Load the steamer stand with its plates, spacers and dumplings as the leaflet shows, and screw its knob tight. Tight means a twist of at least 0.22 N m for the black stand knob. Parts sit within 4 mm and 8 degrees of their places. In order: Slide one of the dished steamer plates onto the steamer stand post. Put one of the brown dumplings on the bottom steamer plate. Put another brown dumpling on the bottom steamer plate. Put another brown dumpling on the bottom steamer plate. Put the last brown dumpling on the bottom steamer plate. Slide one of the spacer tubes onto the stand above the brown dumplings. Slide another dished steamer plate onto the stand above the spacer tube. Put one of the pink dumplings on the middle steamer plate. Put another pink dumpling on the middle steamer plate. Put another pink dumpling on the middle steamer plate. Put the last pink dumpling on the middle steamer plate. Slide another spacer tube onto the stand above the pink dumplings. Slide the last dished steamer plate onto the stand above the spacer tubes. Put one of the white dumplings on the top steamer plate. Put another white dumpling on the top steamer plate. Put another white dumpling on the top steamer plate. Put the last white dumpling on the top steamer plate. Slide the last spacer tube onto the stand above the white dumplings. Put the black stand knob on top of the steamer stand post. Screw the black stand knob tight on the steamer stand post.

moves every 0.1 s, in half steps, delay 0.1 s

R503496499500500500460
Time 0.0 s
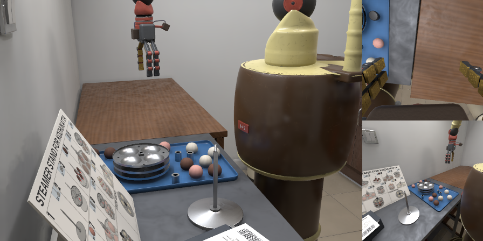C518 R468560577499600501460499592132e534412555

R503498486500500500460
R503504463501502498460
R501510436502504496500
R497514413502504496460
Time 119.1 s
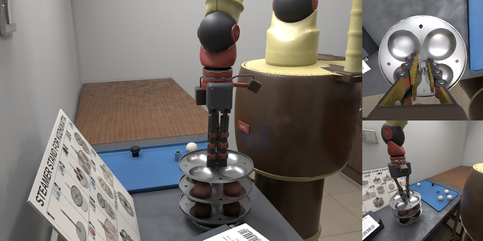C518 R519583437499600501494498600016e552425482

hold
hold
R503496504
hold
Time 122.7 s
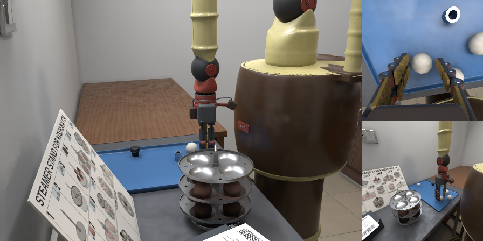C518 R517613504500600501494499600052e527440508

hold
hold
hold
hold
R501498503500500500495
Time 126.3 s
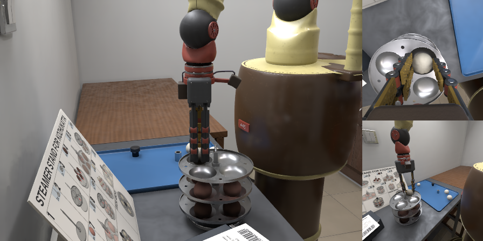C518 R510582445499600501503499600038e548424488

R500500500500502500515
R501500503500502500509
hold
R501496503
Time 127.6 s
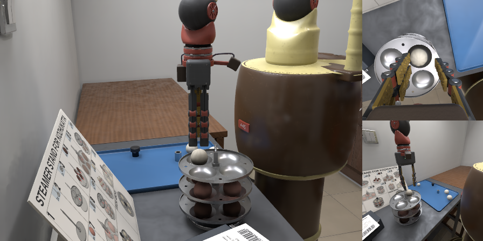C518 R509571448499600501503499600050e552417495

R499492605500498500500
R498512606501496498500
R500528603
R497532599502498501500
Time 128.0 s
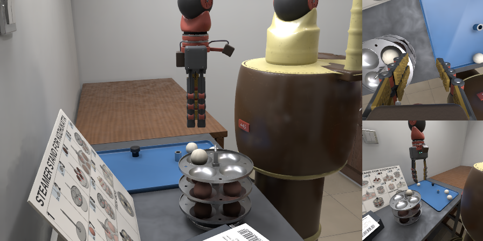C518 R509568469500600500501500600054e554412507

R500536601502498501500
R501536604502498501500
R500536606502496501500
R500538606
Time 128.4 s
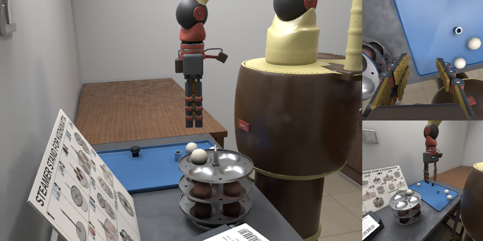C518 R508576490500600500499500600054e550414514

R501538604
R502538602504498502500
R501542599504496502500
R501548595
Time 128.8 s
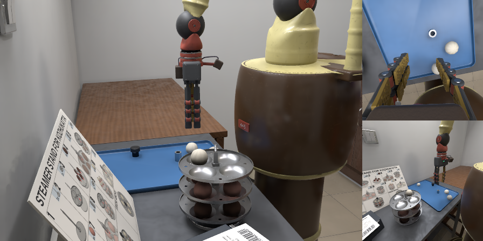C518 R508584511500600500497500600054e544417523

R501560583502498501500
R499566569502498501500
R502562544
R503548521
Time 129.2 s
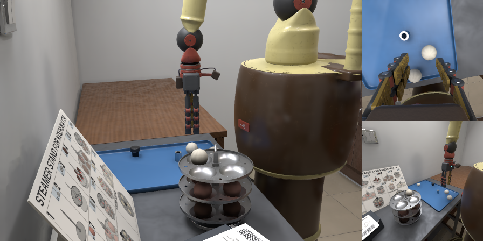C518 R507596528500600500496500600054e533426531

R504528506
hold
hold
hold
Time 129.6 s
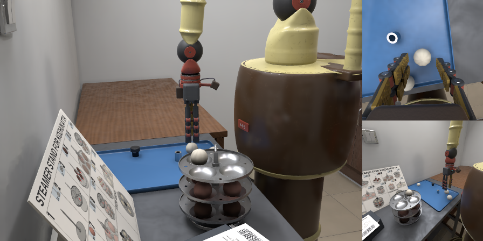C518 R508604531500600501495499600054e528432533

hold
hold
R500498500
hold
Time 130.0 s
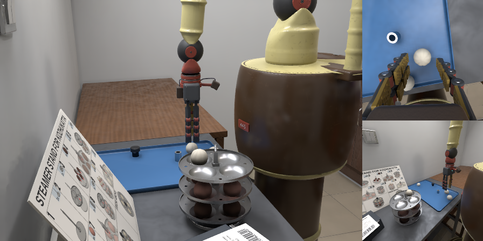C518 R508603531500600501495499600054e528432533

R501496498
hold
hold
R502498501
R502508501500498500500
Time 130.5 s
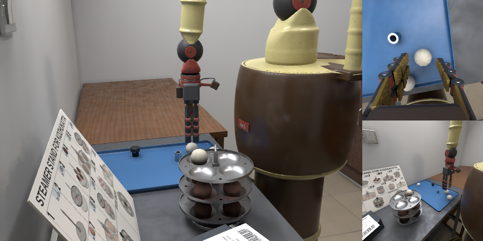C518 R507603531500600501495499600054e528432532

R502528501
R504540500
R504538500
R504526500499500502482
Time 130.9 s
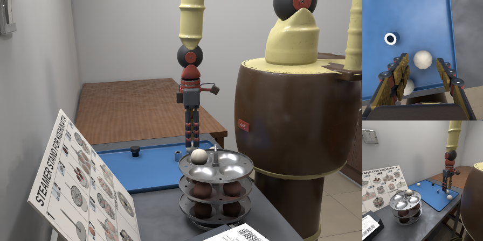C518 R507609531500600501494499600054e524437532

R502512501
hold
R504496502500500500500
hold
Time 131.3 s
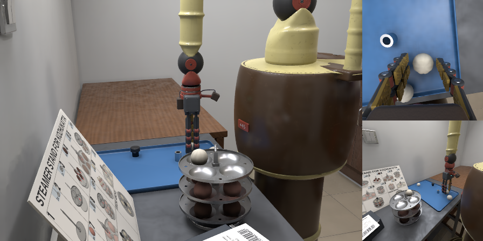C518 R508613531499600501494499600053e523440532

hold
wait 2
R502500501500500500495
hold
hold
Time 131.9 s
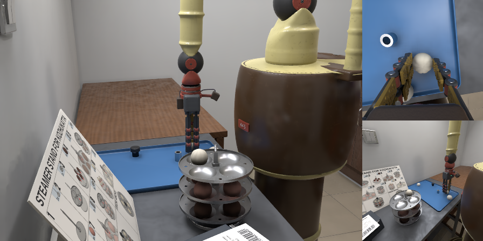C518 R508613531500600501494499600039e523440532

R502478501
R502452496
R502430479500498500500
R503420459500496500500
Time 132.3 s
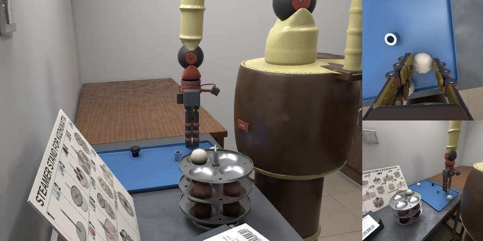C518 R508606530499600501494499600038e525436532

R501424436500496500500
R499434419501496498500
R498444407499496497500
R498450402498494499500
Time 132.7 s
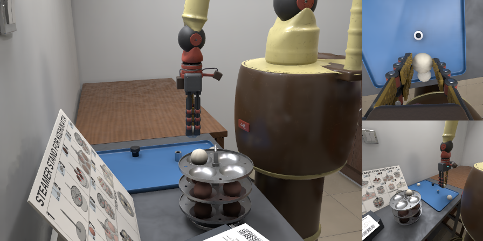C518 R508592516499600502491498600038e537424524

R499456401
R499460401496496498500
R497464400496496498500
R499464401496496498500
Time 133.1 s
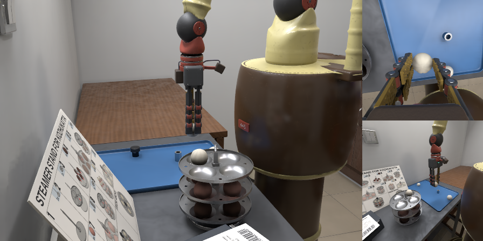C518 R507583495499600502488498599038e544418514

R500464399498496499500
R500462397498494499500
R502460398
R506458400496496498500
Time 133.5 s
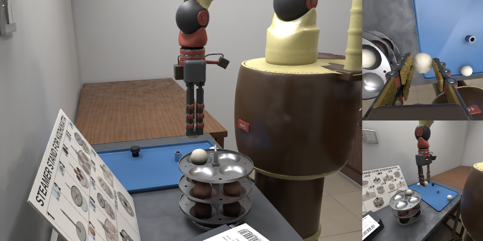C518 R507576473499600502484497599038e549416505

R506458400496496498500
R502460398496496498500
R503470396498494499500
R506482395
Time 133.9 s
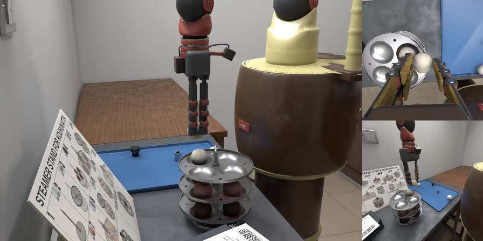C518 R508568451499600502482498598038e552415498

R508506401498496499500
R508528410497496501500
R507548437497496501500
R506554462
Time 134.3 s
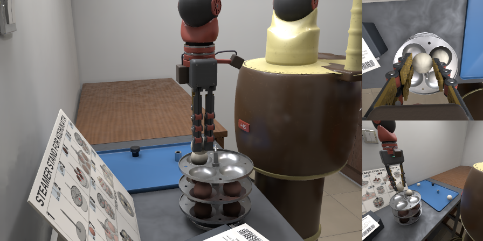C518 R510571431499600502478498598038e551420486

R506548488
R503532499
R503516504
hold
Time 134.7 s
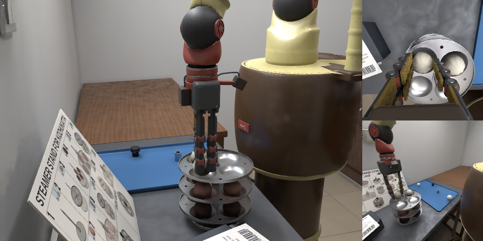C518 R511581428499600501478498597038e548427479

hold
hold
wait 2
R502494505
hold
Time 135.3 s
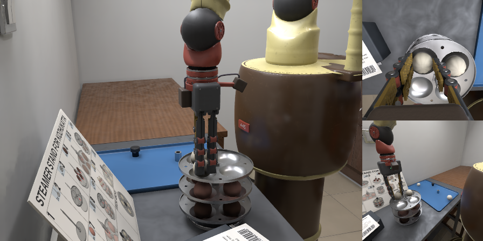C518 R511581427499600501478499597038e548428479

hold
hold
hold
R501502503
R503506504500498500515
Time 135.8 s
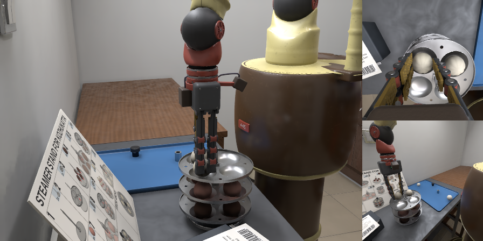C518 R511581428499600501478499597038e548427479

R503504504500498500509
hold
hold
hold
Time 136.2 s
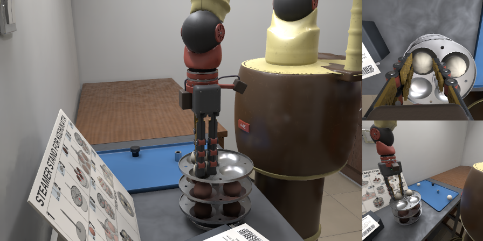C518 R511582428499600501477499597041e548428479

hold
R501492503
R501472503
R503450508498500499506
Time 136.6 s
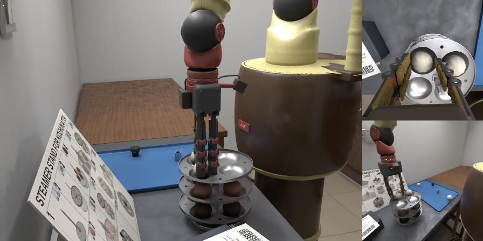C518 R511581428499600501477498597048e548428479

R507432526
R513428549
R517446578
R517472598
